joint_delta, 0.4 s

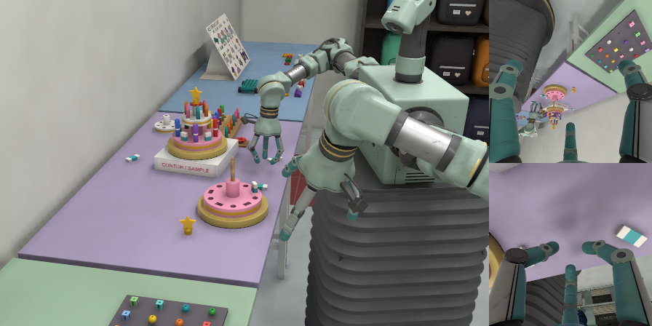R joints 71 93 -89 127 -125 84 -13, 303 -440 57, 6 4 -100, -91 -42 -7, 40, tips 0 -28 146, 24 14 146, -24 14 147. L joints 21 102 6 117 -85 106 51, 323 379 342, 17 -39 -91, 61 76 -21, 142, tips 0 82 147, 71 -41 147, -71 -41 147. Torso joints 329. Base. Camera 508 1228 831, -7 -90 -43, -100 8 1

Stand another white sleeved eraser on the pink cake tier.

R520544440382537481303499t500500500i500500500m500500500 L500500499500500499500500 B500500500
